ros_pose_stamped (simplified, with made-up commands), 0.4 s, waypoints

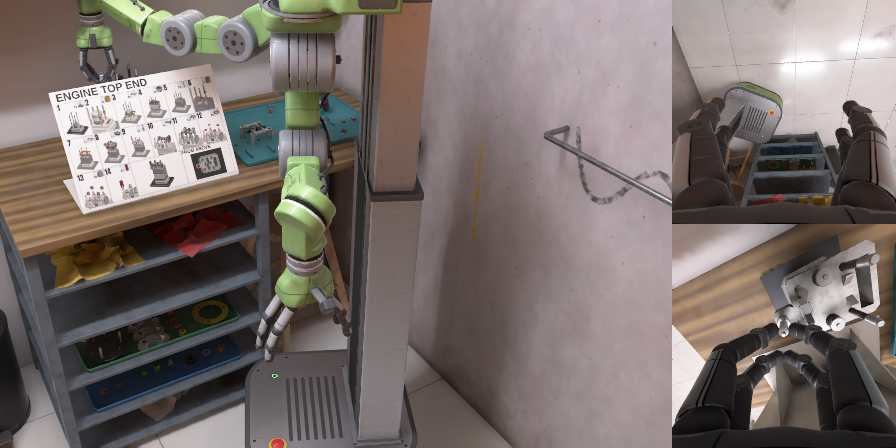R 586 -512 1014, 0 0 -100, -99 -10 0, 9, tips 18 -13 147, 18 13 146, -18 6 147, -18 -8 147. L 96 468 924, 0 0 -100, 93 37 0, 126, tips 18 74 147, 18 -74 147, -18 -74 147, -18 74 147. Base. Camera 159 1439 1782, -10 -84 -54, -99 10 2
right_pose: {position: {x: 0.5856, y: -0.5115, z: 1.0137}, orientation: {x: 0.743, y: -0.669, z: 0.001, w: 0.002}}
right_gripper: {position: 0.0094}
right_thumb: {thumb_x: 0.0185, thumb_y: -0.0127, thumb_z: 0.1469}
right_index: {index_x: 0.0184, index_y: 0.0127, index_z: 0.1463}
right_middle: {middle_x: -0.0184, middle_y: 0.0064, middle_z: 0.1470}
right_ring: {ring_x: -0.0184, ring_y: -0.0080, ring_z: 0.1467}
left_pose: {position: {x: 0.0961, y: 0.4681, z: 0.9243}, orientation: {x: 0.560, y: 0.828, z: 0.000, w: 0.001}}
left_gripper: {position: 0.1261}
left_thumb: {thumb_x: 0.0184, thumb_y: 0.0740, thumb_z: 0.1466}
left_index: {index_x: 0.0184, index_y: -0.0741, index_z: 0.1465}
left_middle: {middle_x: -0.0184, middle_y: -0.0741, middle_z: 0.1465}
left_ring: {ring_x: -0.0184, ring_y: 0.0741, ring_z: 0.1465}
base: {forward: 0.0000, left: 0.0000, turn_left: 0.000}

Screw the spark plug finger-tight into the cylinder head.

right_pose: {position: {x: 0.5953, y: -0.5145, z: 1.0137}, orientation: {x: 0.546, y: -0.838, z: 0.000, w: 0.002}}
right_gripper: {position: 0.0000}
right_thumb: {thumb_x: 0.0185, thumb_y: 0.0053, thumb_z: 0.1388}
right_index: {index_x: 0.0184, index_y: -0.0110, index_z: 0.1350}
right_middle: {middle_x: -0.0184, middle_y: -0.0169, middle_z: 0.1339}
right_ring: {ring_x: -0.0184, ring_y: 0.0149, ring_z: 0.1346}
left_pose: {position: {x: 0.0959, y: 0.4683, z: 0.9243}, orientation: {x: 0.560, y: 0.828, z: 0.000, w: 0.001}}
base: {forward: -0.0005, left: -0.0002, turn_left: 0.000}
